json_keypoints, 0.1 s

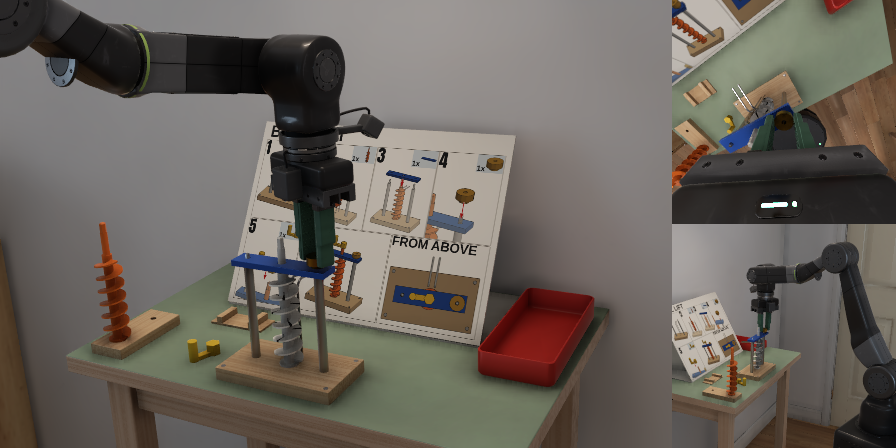R 618 -32 178, 1 0 -100, -17 -99 0, 27. Camera -67 -748 531, 68 67 -31, 69 -72 -5
{"arm": {"points": [617.4, -31.9, 298.4, 622.1, -8.7, 178.4, 614.0, -54.8, 178.3]}}

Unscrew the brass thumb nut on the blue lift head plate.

{"arm": {"points": [618.1, -32.1, 297.5, 623.7, -1.5, 177.5, 613.2, -62.3, 177.4]}}
